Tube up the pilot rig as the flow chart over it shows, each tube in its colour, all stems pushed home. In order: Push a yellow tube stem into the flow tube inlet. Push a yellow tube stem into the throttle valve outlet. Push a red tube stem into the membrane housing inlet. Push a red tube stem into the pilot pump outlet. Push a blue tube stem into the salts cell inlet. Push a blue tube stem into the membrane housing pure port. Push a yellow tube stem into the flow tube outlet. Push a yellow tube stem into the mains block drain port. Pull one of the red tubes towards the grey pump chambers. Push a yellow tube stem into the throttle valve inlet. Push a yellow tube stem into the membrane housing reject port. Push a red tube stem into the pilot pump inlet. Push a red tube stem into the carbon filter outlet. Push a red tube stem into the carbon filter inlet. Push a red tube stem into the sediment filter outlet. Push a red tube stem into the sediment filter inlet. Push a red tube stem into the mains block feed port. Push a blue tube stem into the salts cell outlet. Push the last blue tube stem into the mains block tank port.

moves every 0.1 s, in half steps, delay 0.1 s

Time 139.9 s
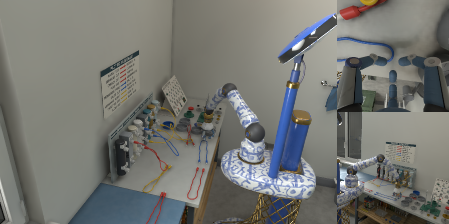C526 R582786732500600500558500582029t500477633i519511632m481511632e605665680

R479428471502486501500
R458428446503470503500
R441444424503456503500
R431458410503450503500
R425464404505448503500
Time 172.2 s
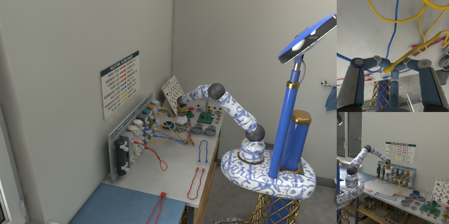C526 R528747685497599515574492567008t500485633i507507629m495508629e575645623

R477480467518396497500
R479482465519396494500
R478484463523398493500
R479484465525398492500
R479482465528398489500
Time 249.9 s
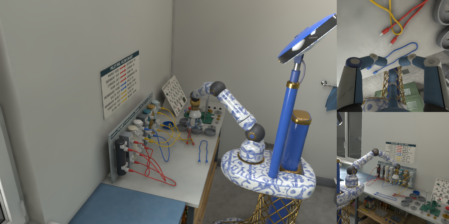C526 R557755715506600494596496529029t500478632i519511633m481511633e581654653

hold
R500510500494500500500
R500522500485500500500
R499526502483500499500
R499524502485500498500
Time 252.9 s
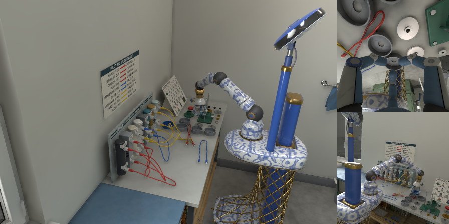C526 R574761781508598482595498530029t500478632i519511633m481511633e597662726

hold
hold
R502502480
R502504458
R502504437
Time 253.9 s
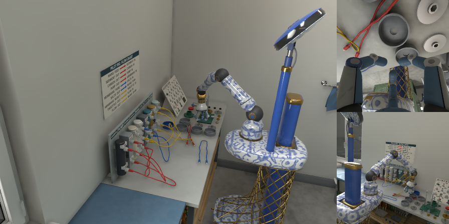C526 R575763759508598483596498529029t500478632i519511633m481511633e597650713

R504508417
R503508415
R504508417
R505508415
R504506417
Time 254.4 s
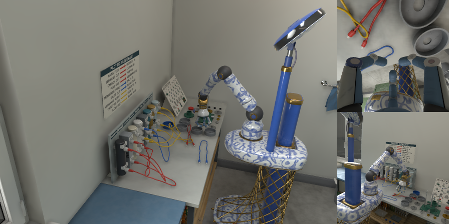C526 R577765737508598483596498529029t500478632i519511633m481511633e599643701

R504506417
R504508417
R504510417498500499500
R501518420
R494528426
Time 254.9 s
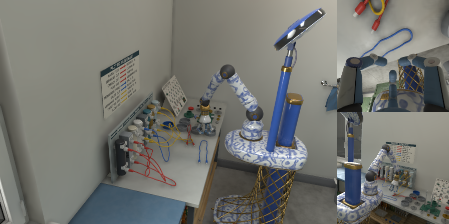C526 R578768714508598482596498529029t500478632i519511633m481511633e601638691

R484546453
R471560486
R457560515
R448548535
R443534545
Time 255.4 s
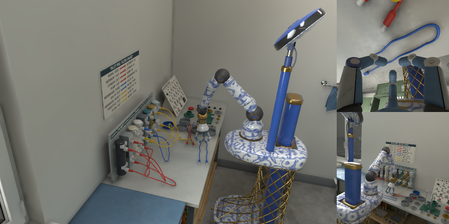C526 R572780705509598482596497529029t500478632i519511633m481511633e591646690

R439522548
R446514544
R460508533
R478502517
R493500504
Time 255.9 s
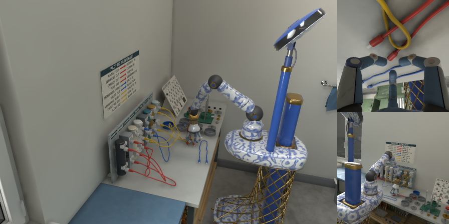C526 R558786716509598481595497530029t500478632i519511633m481511633e583657694

hold
hold
R500500500
R502504499
R502508501500502500500
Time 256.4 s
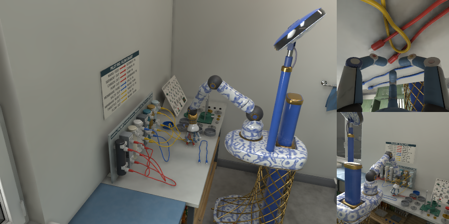C526 R557787716508598482596497530029t500478632i519511633m481511633e583658695

R502508501
R502508501
R504510501
R504510501500502500500
R504508501
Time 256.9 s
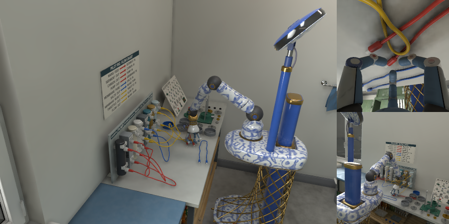C526 R558789717508598482596497529029t500478632i519511633m481511633e582659696

R504508499
R502510499
R500510500
R500510500
R500510500
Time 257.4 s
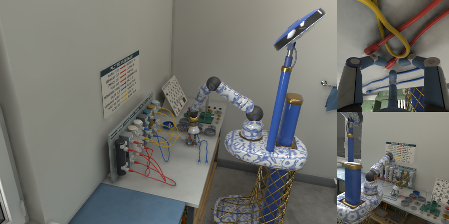C526 R558792717508598482596497528029t500478632i519511633m481511633e581661696

R500510500
R500500500
hold
hold
hold
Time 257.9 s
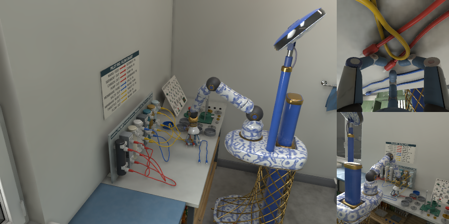C526 R558793717508598482596497528028t500478632i519511633m481511633e581661697

hold
hold
R500504500i499499500m501499500
R500508500t500504500i496497500m504497500
R498510501
R498512499t500504500i497498501m505498500
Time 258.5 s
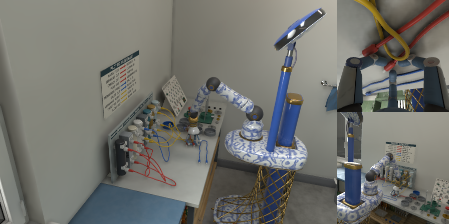C526 R558793717508598482596497528026t500479632i517510631m482510633e581662697

Rt500504500i498498502m505498500
R501508498500500500500t500498501m501500500
R501506498t500503499i497497500m506496496
R501504498t500513492i486491490m518489485
Rt500521485i477486478m526484473
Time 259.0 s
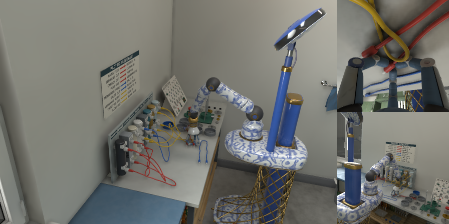C526 R558793717508598483596497528016t500482632i512507630m487508633e581662697

R499500498t500523482i475485474m526484471
R500492500t500523483i478485476m521483474
R500484500t500521485i479485479m520484477
R500476500t500518488i482487483m517485482
R502476499t500517489i483487485m515486484
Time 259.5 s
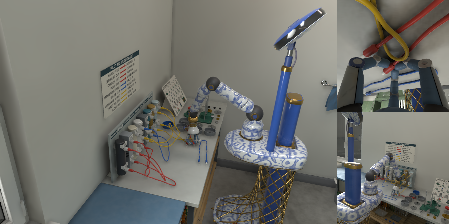C526 R558792717508598482596497528008t500485630i508507629m495508629e581661696

R500484500t500518489m516486483
hold
hold
hold
hold
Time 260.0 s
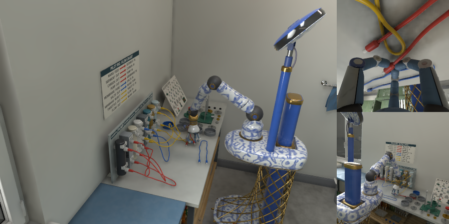C526 R558789717508598482596497528008t500484632i508508630m496508630e582659695

hold
hold
hold
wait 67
R503482510502498501500
R505462517505498503500
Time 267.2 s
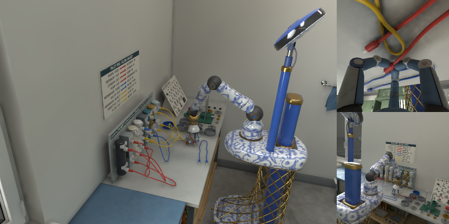C526 R558789717508598482596497528008t500484632i508508630m496508630e582659695

R508442525507496504500
R511432530507494504500
R510428533507492504500t500520486i481486481m517484480
R510426533510494505500t500522484i479485478m519483477
R508426533510494505500t500524482i476483475m521482473
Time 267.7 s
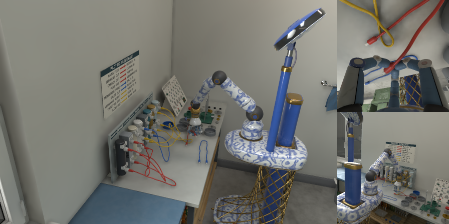C526 R560774724505599488595499532008t500485632i508508630m496508630e590648693

R510426533509492503500t500524480i475483472m522481471
R509426535509490501500
R507422536507490502500t500525480m523481470
R508418539507486502500
R506412542505482503500
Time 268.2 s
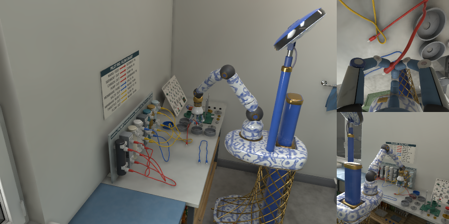C526 R562753733501600497592501539008t500485632i508508630m496508630e602637689

R503406545504478501500
R502402549502474499500
R501400552502470499500
R501396550500466500500
R500392542501462502500
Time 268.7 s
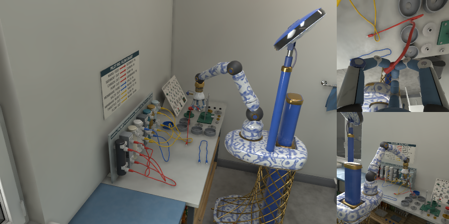C526 R563728746500600500581500558008t500485632i508508630m496509631e612631690

R497386532503460503500
R496384516506456505500
R496380499506450506500
R493380485509446508500
R492378475511444507500
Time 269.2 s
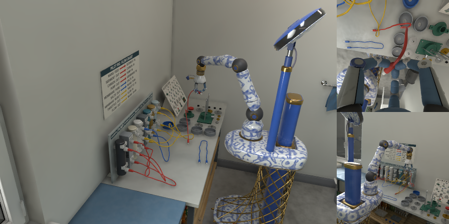C526 R562697752496600503552500585008t500485632i508508630m496509631e620627691

R493378469512444507500
R493380469513442509500
R491380469512444507500
R493382471514446506500
R491386471516448505500
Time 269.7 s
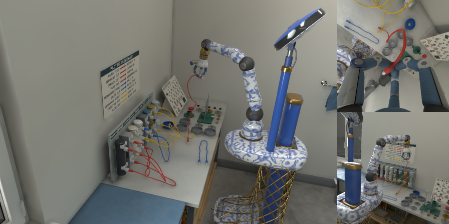C526 R560664745485598510503490599008t500485632i508508630m496509631e629624688

R494394473516450504500
R494420479511462503500
R494446487507474502500
R498474494504488501500
hold
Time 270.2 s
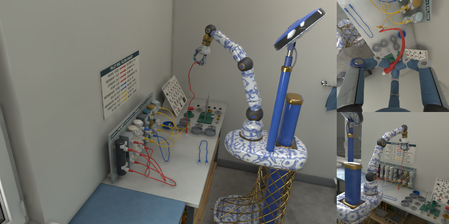C526 R559639739477596515465477591008t500485632i508508630m496509631e627625689

hold
R498500501
hold
hold
hold
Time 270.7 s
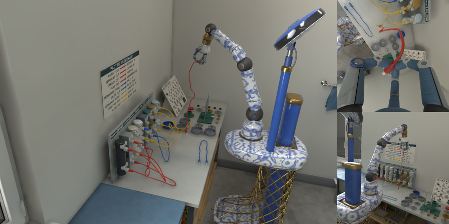C526 R558638739477596516464477590008t500485632i508508630m496509631e626625689

hold
hold
hold
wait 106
R500498479499490496500
R499498456500478492500
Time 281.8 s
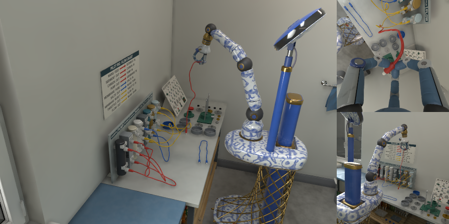C526 R558638739477596516464477590008t500485632i508508630m496509631e626625689

R501498427500466487500
R501498406501456483500
R500498396501450483500
R498498392499448482500
R498498392495448485500
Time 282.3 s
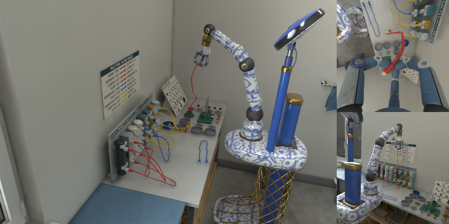C526 R559638718484598510434482573008t500485632i508508630m496509631e628624684

R496498397494450487500
R495498409495456491500
R493500423494464495500
R493500429493466498500
R491498421494460502500e501500496
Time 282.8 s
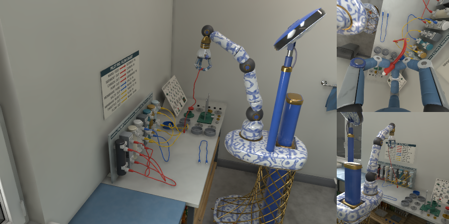C526 R558638692492600503408491539008t500485632i508508630m496509631e628624679

R486498406494454506500
R482498401492454509500
R480500400493454512500
R477500403495454516500
R475500405494454521500
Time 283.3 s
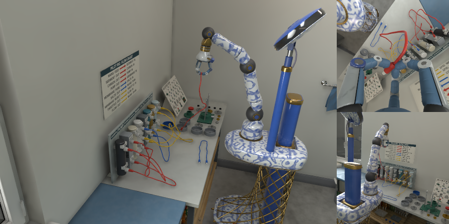C526 R554638667487599495401487500008t500485632i508508630m496509631e628623676

R473500404495456525500
R471500406498458528500
R470500407499458530500
R470500409501460529500
R470500407501460531500
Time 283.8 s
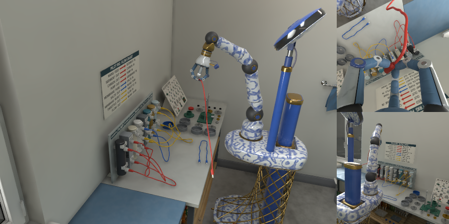C526 R546638641470594484414466462008t500485632i508508630m496509631e630623672

R470500409504462532500
R475498426504468528500
R481498445502478520500
R489498472500488513500
Rt500522483i477483476m521482475
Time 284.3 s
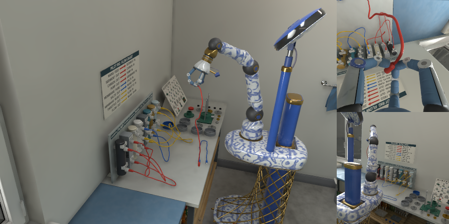C526 R539638619454586476440450437008t500485632i508508630m496509631e630623669

R500498500t500519486i481485481m517484480
Rt500519487i481486482m517484481
hold
R501500502
hold
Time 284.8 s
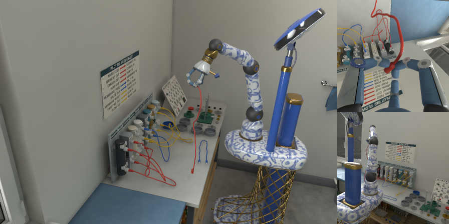C526 R539638618453584475443449436008t500485633i508508631m496509631e631623669

hold
hold
hold
hold
hold
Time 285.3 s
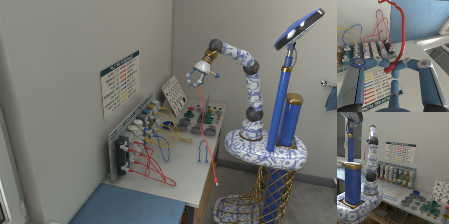C526 R539638618453584475443449436008t500485633i508508631m496509631e631623669

hold
hold
hold
hold
hold
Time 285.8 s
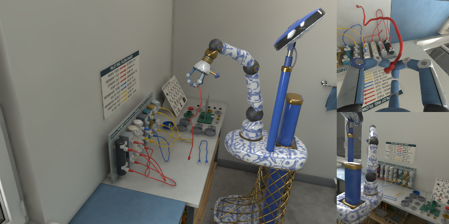C526 R539638618453584475443449436008t500485633i508508631m496509631e631623669

hold
hold
hold
hold
hold
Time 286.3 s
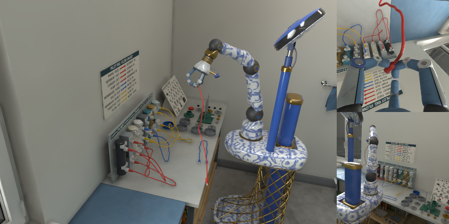C526 R539638618453584475443449436008t500485633i508508631m496509631e631623669

hold
hold
hold
hold
hold
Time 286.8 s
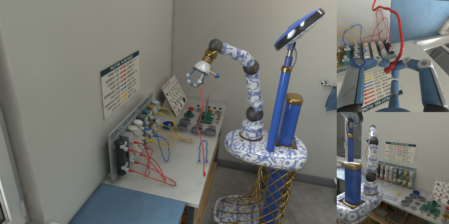C526 R539638618453584475443449436008t500485633i508508631m496509631e631623669

hold
hold
hold
hold
hold
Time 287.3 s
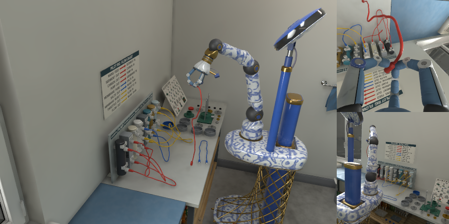C526 R539638618453584475443449436008t500485633i508508631m496509631e631623669

hold
hold
hold
hold
hold
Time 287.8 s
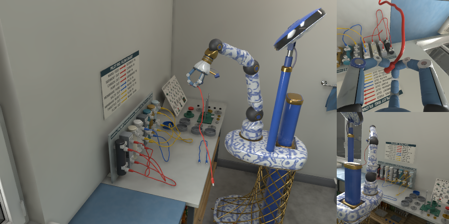C526 R539638618453584475443449436008t500485633i508508631m496509631e631623669

hold
hold
hold
hold
hold
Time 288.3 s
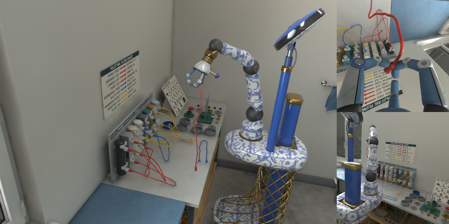C526 R539638618453584475443449436008t500485633i508508631m496509631e631623669

hold
hold
hold
hold
hold
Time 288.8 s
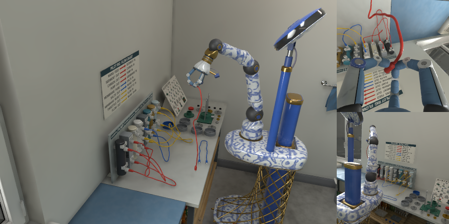C526 R539638618453584475443449436008t500485633i508508631m496509631e631623669

hold
hold
hold
hold
hold
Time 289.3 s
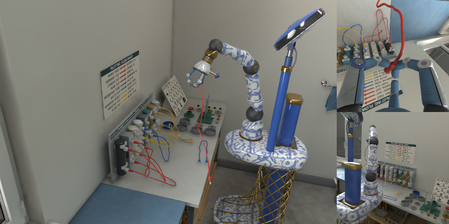C526 R539638618453584475443449436008t500485633i508508631m496509631e631623669

hold
hold
hold
hold
hold
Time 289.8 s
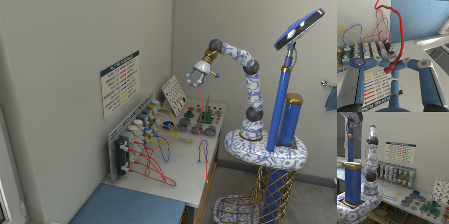C526 R539638618453584475443449436008t500485633i508508631m496509631e631623669

hold
hold
hold
hold
hold
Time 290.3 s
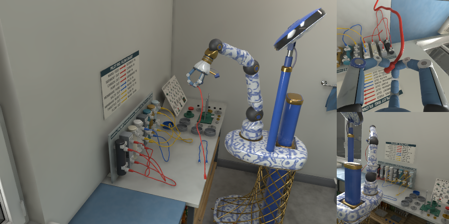C526 R539638618453584475443449436008t500485633i508508631m496509631e631623669

hold
hold
hold
hold
hold
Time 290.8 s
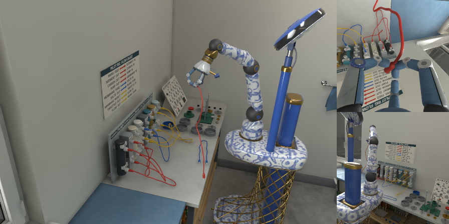C526 R539638618453584475443449436008t500485633i508508631m496509631e631623669

hold
hold
hold
hold
hold
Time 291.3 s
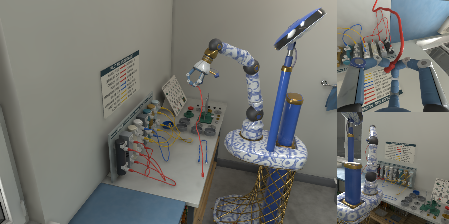C526 R539638618453584475443449436008t500485633i508508631m496509631e631623669

hold
hold
hold
hold
hold
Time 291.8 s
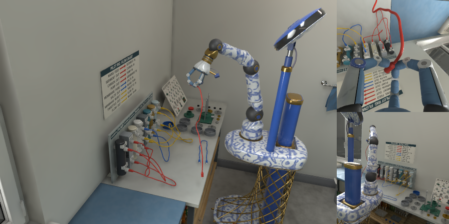C526 R539638618453584475443449436008t500485633i508508631m496509631e631623669

hold
hold
hold
hold
hold
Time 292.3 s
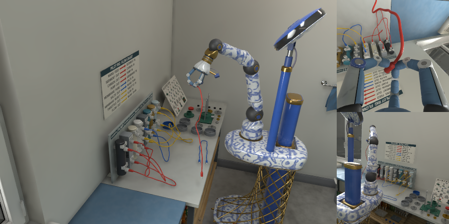C526 R539638618453584475443449436008t500485633i508508631m496509631e631623669

hold
hold
hold
hold
hold
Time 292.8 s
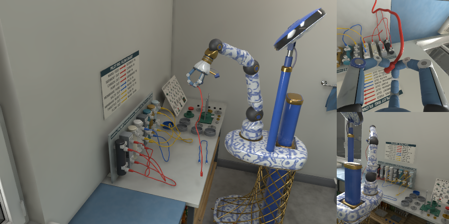C526 R539638618453584475443449436008t500485633i508508631m496509631e631623669

hold
hold
hold
hold
hold
hold
